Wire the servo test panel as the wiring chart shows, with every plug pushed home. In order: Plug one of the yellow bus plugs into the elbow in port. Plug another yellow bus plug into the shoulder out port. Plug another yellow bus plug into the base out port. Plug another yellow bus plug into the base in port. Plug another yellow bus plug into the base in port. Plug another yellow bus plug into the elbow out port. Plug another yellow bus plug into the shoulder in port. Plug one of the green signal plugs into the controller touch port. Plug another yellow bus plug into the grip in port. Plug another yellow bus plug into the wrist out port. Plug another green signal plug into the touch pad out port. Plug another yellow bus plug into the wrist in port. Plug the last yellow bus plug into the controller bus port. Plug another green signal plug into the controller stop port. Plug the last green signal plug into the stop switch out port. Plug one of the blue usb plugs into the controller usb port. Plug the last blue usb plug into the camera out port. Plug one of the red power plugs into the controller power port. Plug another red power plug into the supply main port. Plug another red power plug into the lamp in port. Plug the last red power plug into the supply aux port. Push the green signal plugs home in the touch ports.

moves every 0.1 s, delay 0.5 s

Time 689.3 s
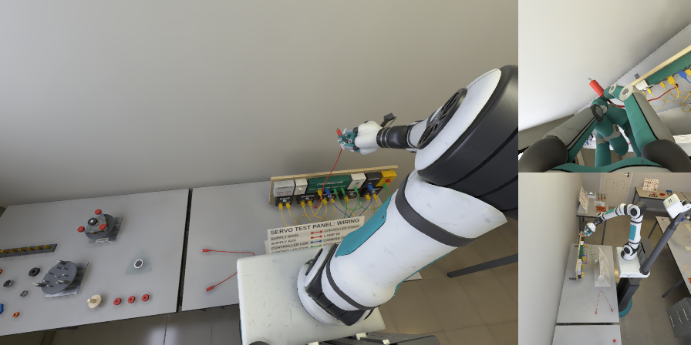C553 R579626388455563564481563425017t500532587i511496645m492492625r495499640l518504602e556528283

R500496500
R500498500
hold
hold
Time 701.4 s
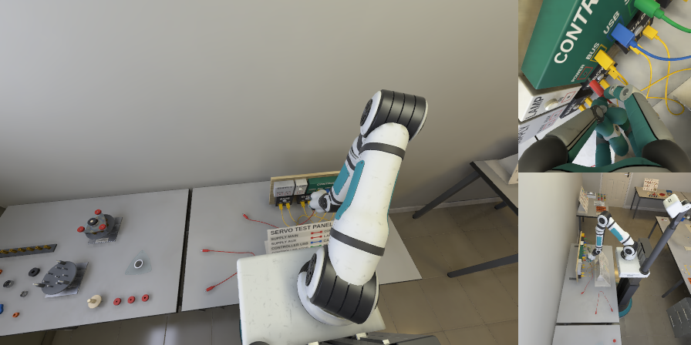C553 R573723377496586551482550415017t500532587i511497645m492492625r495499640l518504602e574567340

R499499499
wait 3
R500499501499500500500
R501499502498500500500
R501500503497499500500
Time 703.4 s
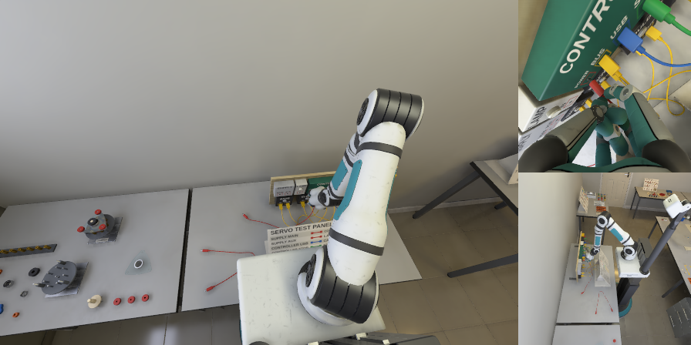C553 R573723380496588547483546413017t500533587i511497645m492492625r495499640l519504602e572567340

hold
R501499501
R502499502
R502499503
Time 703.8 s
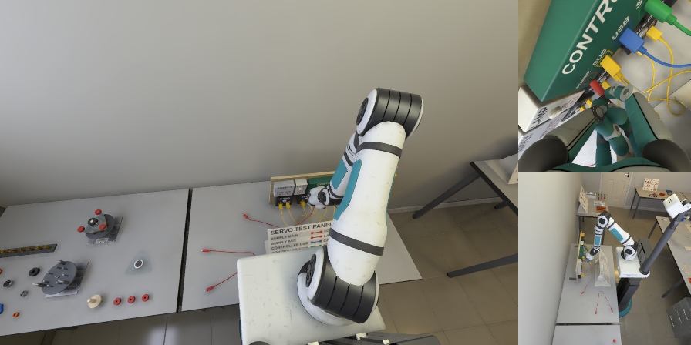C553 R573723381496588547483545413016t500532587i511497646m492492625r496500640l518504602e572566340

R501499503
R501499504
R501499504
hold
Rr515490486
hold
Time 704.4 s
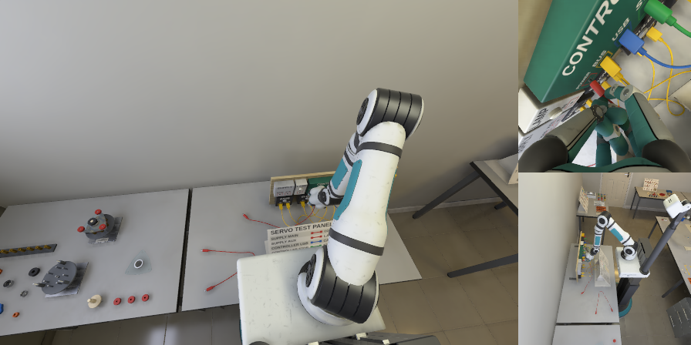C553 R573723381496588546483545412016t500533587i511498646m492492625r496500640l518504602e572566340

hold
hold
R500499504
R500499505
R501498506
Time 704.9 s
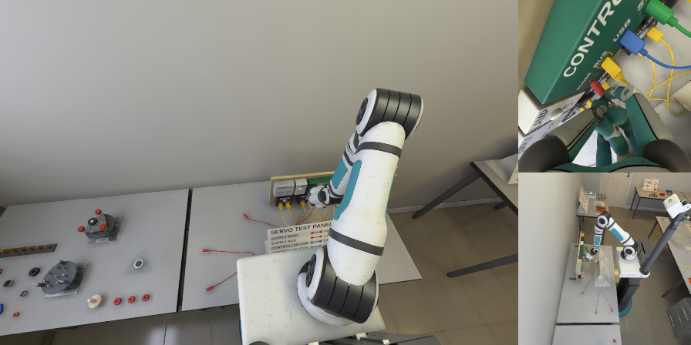C553 R573723381496589546483545412016t500533587i512498646m492492625r496501641l518504602e572566341

R502498506
R501499506
R501499507
hold
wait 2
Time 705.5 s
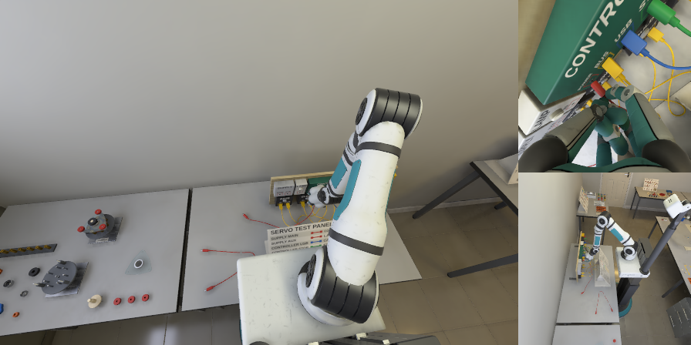C553 R573723382496589546483545412016t500532588i512499646m492492625r497502641l518504602e571566341

hold
hold
R501499506
R501498508
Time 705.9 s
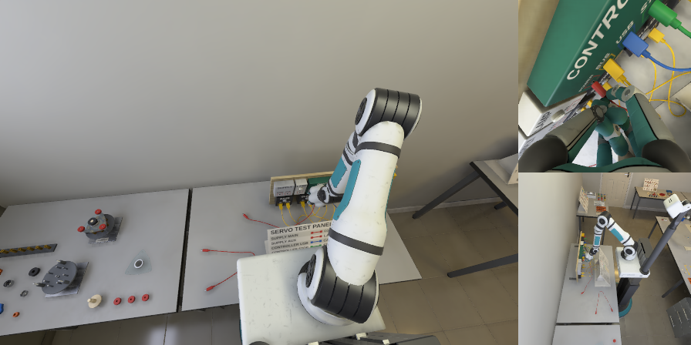C553 R573723383496589546483545412016t500532587i513500646m492492625r497503641l518504602e571566341

R501498509
R501498509
R501498510
hold
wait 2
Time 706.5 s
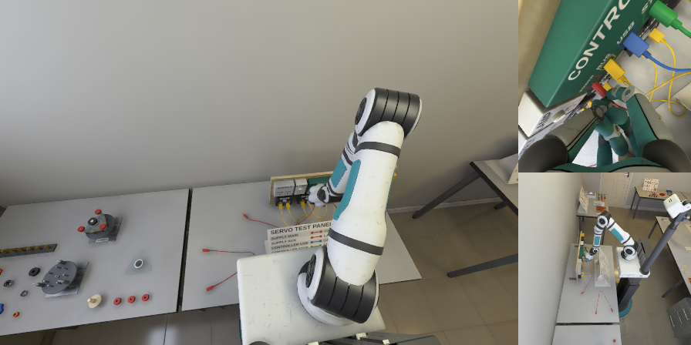C553 R573723383496589546483545412017t500532587i513501646m492492625r498504641l518504602e571566341

R501499506
hold
hold
R501499502
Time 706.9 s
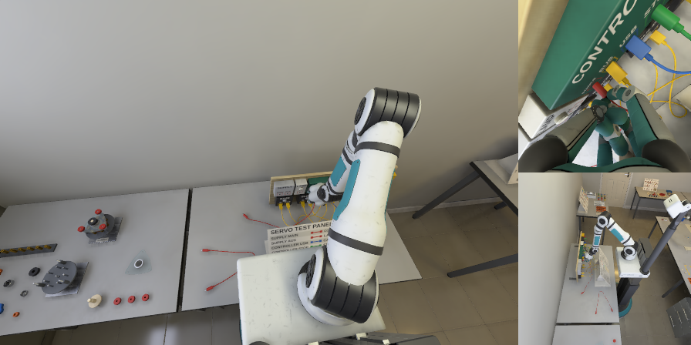C553 R573722384496589546483545412017t500533587i513501646m492492625r498505642l518504602e571566341

R501500498
R501500495
R501500494
hold
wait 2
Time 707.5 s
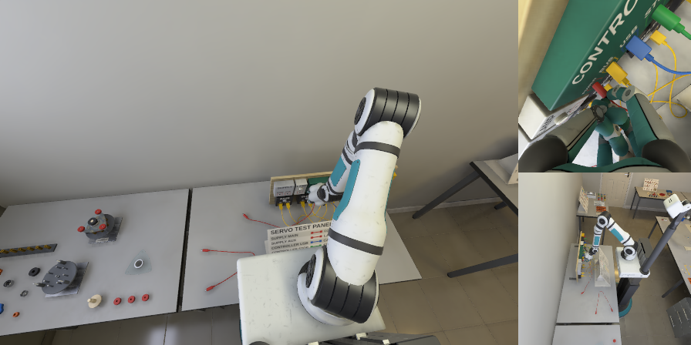C553 R573722384496589546483545412017t500532587i513501646m492492625r497504641l518504602e571566341

hold
hold
Ri510497500r494508501
hold
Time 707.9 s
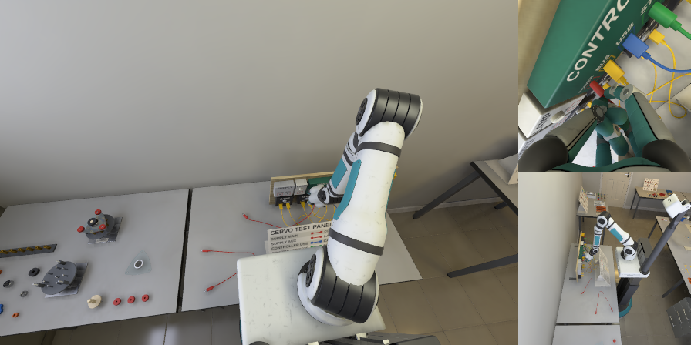C553 R573723382496588547483546413016t500533587i511497645m492492625r496500640l518504602e571567340

Ri510497500r494508501
Ri510497500r493511503
Ri503499501r495511505
Ri499500501r498508505
Ri497501502r500504504
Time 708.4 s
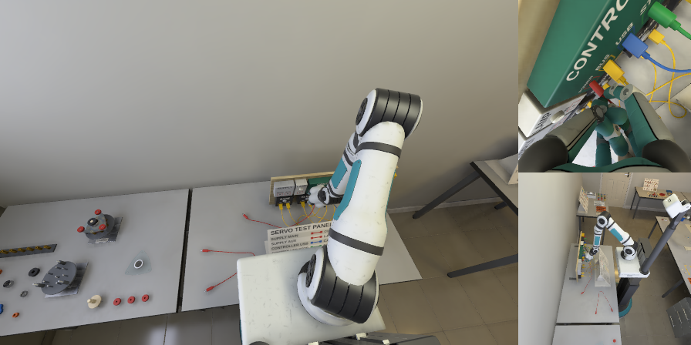C553 R573723382496588547483546413017t500532587i512496645m492492625r495500640l518504602e572567340

hold
hold
R500490497i499500500
R498481495
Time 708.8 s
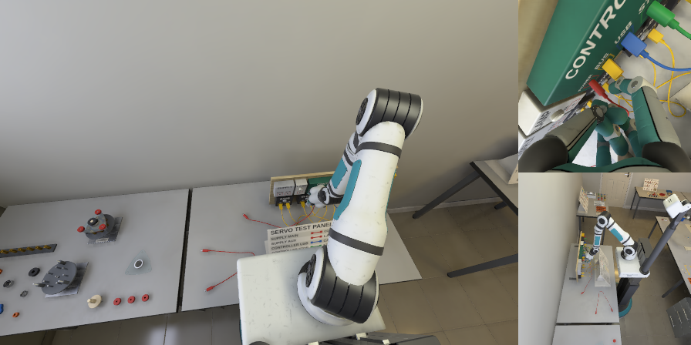C553 R573723382496588547483546413025t500533587i523493645m492492625r488512642l518504602e572566340

R489475491
R477476488500498501500
R462488488500496503500
R452504489499495504500
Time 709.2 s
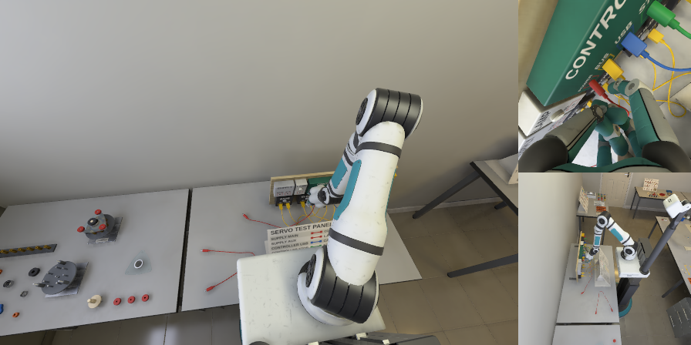C553 R573723382496588547483546413027t500532587i520494647m492492625r487516646l518504602e572566340

R449514489498494504500
R449518490498494504500
R450519491499493505500
R451519490499493505500
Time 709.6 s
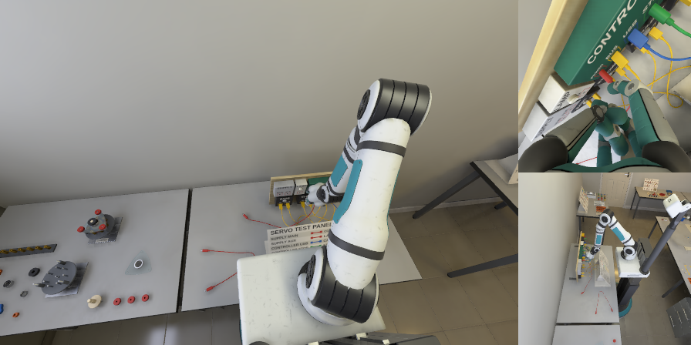C553 R568713379495588547484546413027t500533587i520494647m492492625r487516646l518504602e567558335

R451519490499493504500
R450519491500493504500
R451520491500493504500
R452520491500493504500
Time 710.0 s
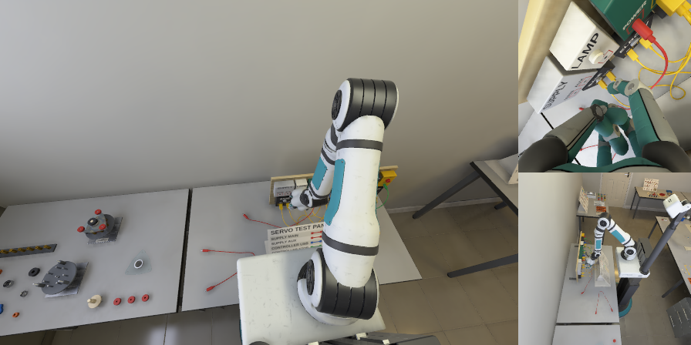C553 R546718374486589544488543410027t500532588i520494647m492492625r488516646l518504602e554561340

R452522491500492504500
R454524492500492503500
R461527495500493502500
R470528498500494502500
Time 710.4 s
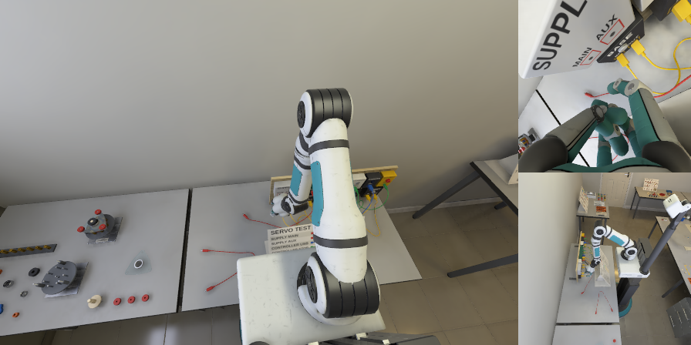C553 R524727370477588541495541409027t500532587i520494647m492492625r488516646l518504602e538570346

R482526500
R493521501
R499512501
hold
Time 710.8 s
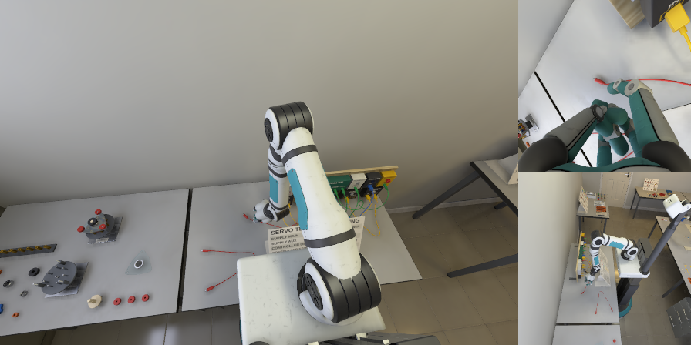C553 R502737367468587538504541409027t500533588i520494647m492492625r488516646l518504602e521581348

hold
hold
hold
hold
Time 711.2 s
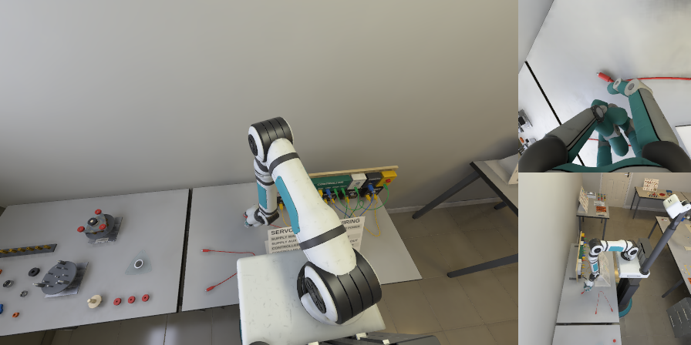C553 R493749367465587536508541409027t500532587i520493647m492492625r488516646l518504602e513593349

hold
hold
R502499500
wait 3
R498505503
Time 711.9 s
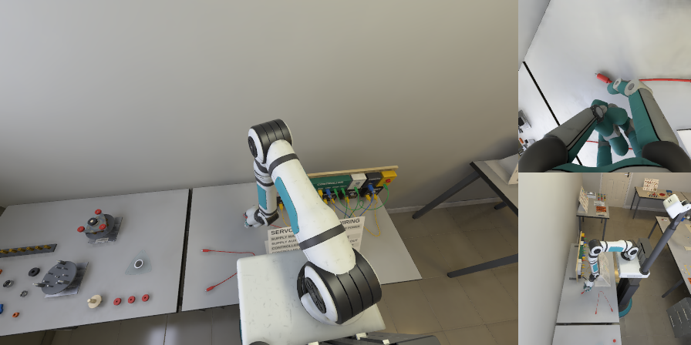C553 R493750367465587536508541409027t500532587i520493647m492492625r488516646l518504602e513594350

R495512508499498501500
R493519510
R494523510500499500500
R497520506500499500500
R500514502
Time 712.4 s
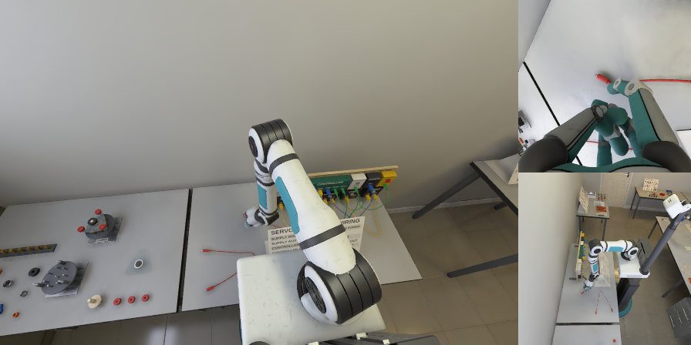C553 R493750367465587536508541409027t500533587i520493647m492492625r488516646l518504602e513594350

R501507500
hold
hold
hold
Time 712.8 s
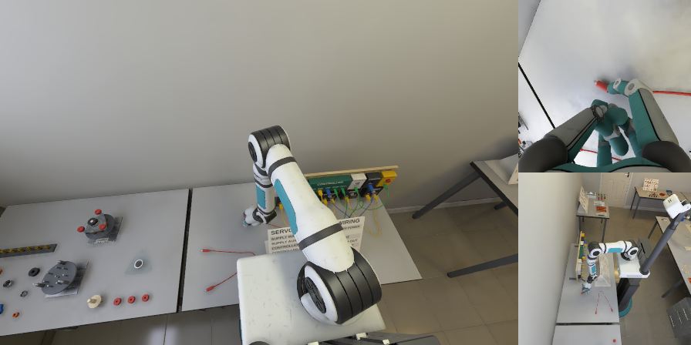C553 R490758371464587534510540409027t500532587i520494647m492492625r488516646l518504602e512602351

hold
Ri492503500r505494500
hold
R501499499
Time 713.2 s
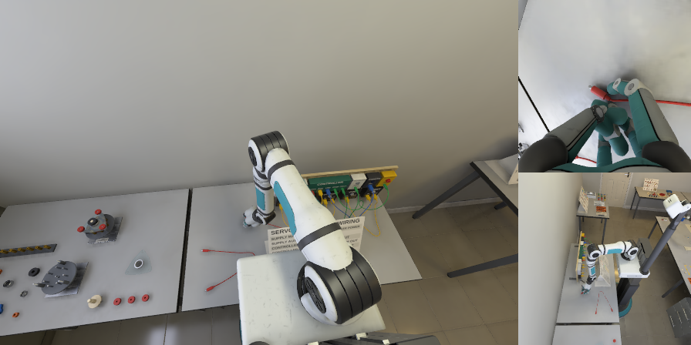C553 R490762372464587534510540409027t500533587i519493647m492492625r488516646l518504602e512606352

hold
hold
hold
hold
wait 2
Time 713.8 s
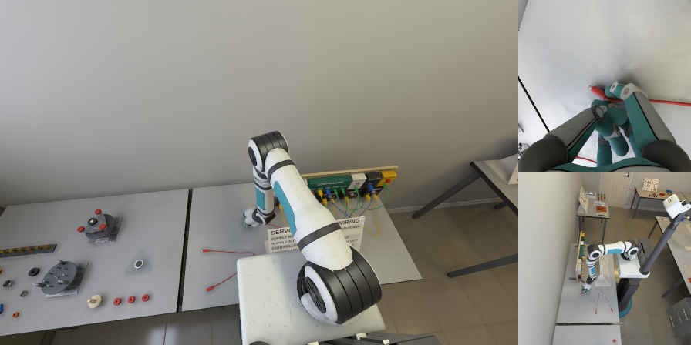C553 R490762372464587534510540409023t500532587i513496647m492492625r492511647l518504602e512606352

R501500499501500500500
R501500500501499500500
R501500500
hold
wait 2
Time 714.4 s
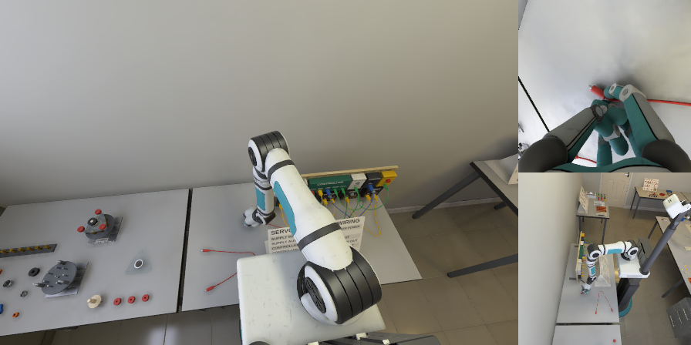C553 R490762372464587534510540409022t500532588i512496647m492492625r492510646l518504602e512606352

hold
hold
Ri482506487r512485487
Ri481506486
Ri481506485r511485486
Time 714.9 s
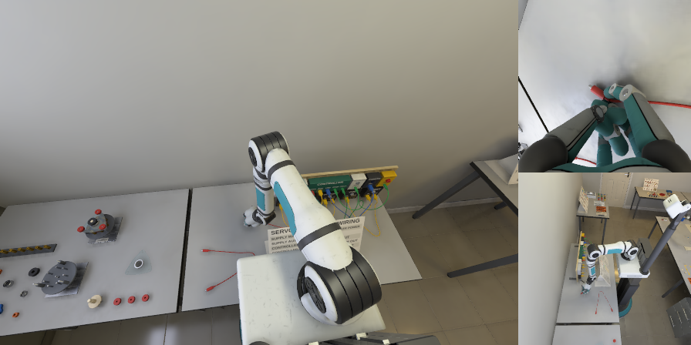C553 R490763372463587534511541409022t500533587i511496647m492492625r492510646l518504602e513606352

Ri483508485r513486485
Ri483510485r514487485
Ri484511486r515488486
hold
hold
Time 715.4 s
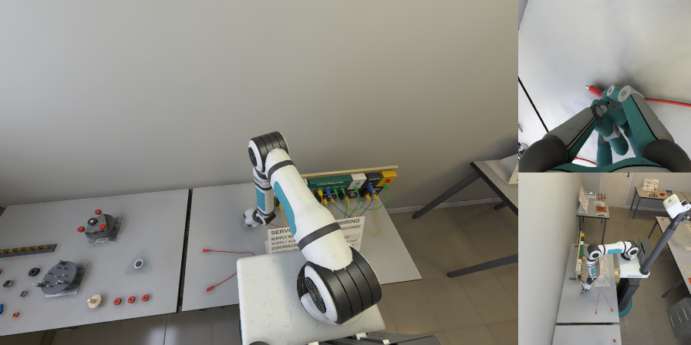C553 R490763372463587534511541409018t500532588i505496643m492492625r495505643l518504602e513606352

hold
Ri499502496r503498495
Ri506499499r498504498
Ri510498500r495509500
Ri513496503r493510502
Ri508498505r496506505
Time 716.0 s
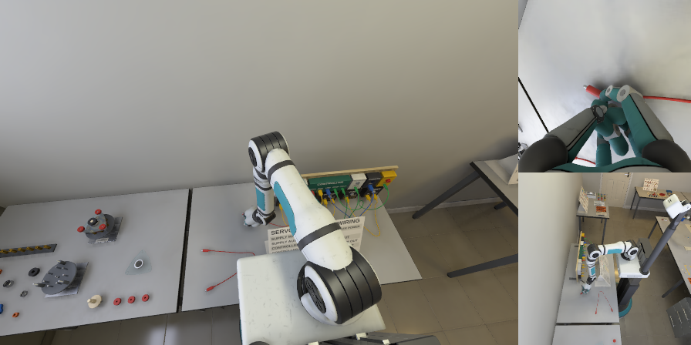C553 R490763372463587534511541409018t500533587i505495643m492492625r494503642l518504602e513606352

Ri499502503r502499503
Ri494504501r505495501
Ri495503501r504497501
Rr502499502
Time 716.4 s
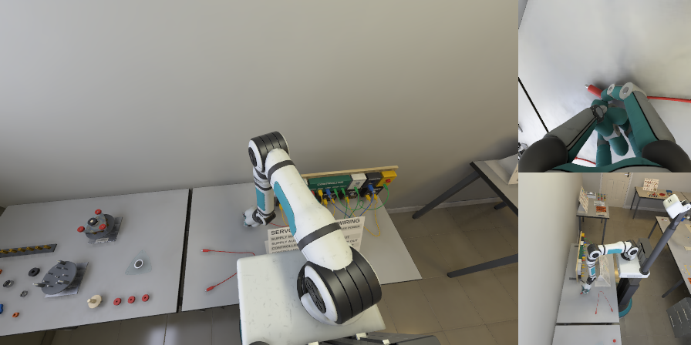C553 R490763372463587534511541409020t500532587i509495641m492492625r493506640l518504602e513606352

Rr501501502
Ri500501500
hold
hold
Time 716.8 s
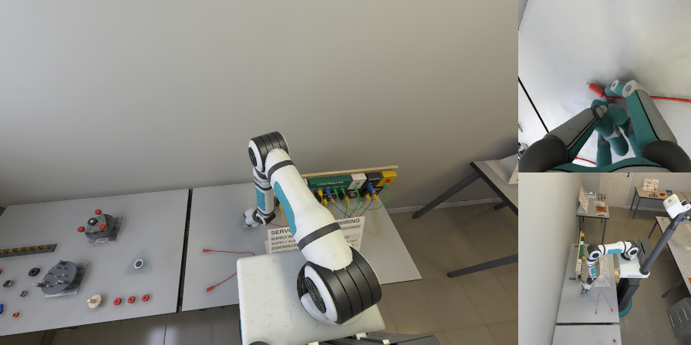C553 R490763372463587534511541409023t500533587i514494646m492492625r491510645l518504602e513606352

hold
R501499499499500502500
R501500499497500503500
hold
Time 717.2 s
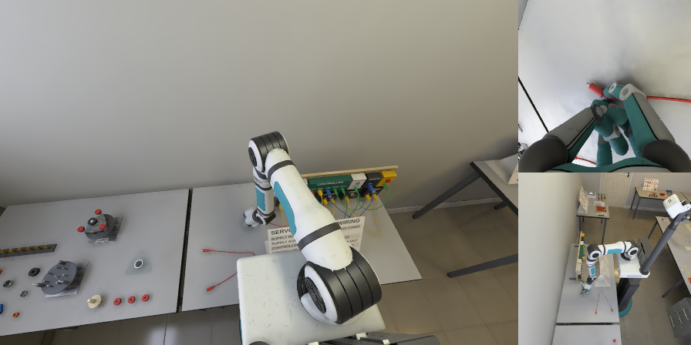C553 R490763372463587534511541409022t500532588i512496646m492492625r493510647l518504602e513606352

R501499499499500501500i500500501
hold
Ri501501502
R501500500
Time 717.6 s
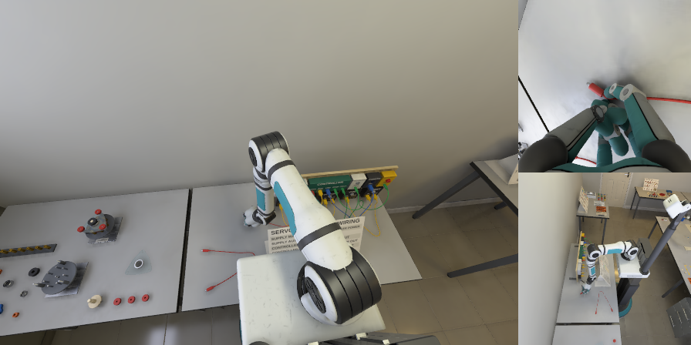C553 R490762372463586534510540409022t500532587i512496646m492492625r493510647l518504602e513606352

Ri502501501
Ri504501501
Ri506501501
Ri507501501
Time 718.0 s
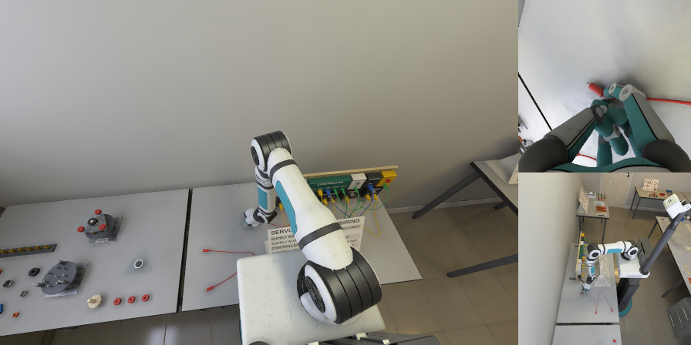C553 R490763372461586532510538408022t500533588i511496646m492492625r493510646l518504602e514606353

R500499500i508501502
R500499501i508500502
R500499502i507500503
R500500502i506498504
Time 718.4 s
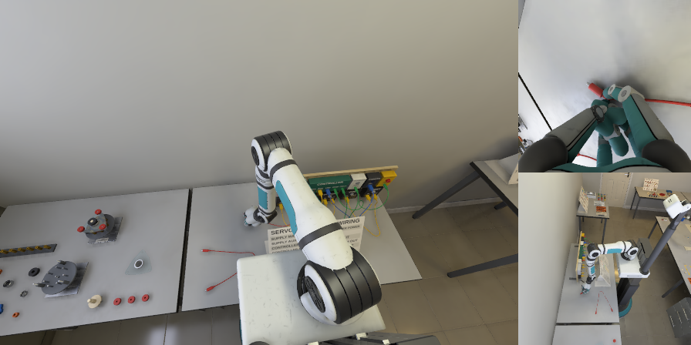C553 R490763372461586532510538408021t500532587i510496647m492492625r493510646l518504602e514607353

Ri503498503
Ri499497502
Ri499497502
Ri499498502
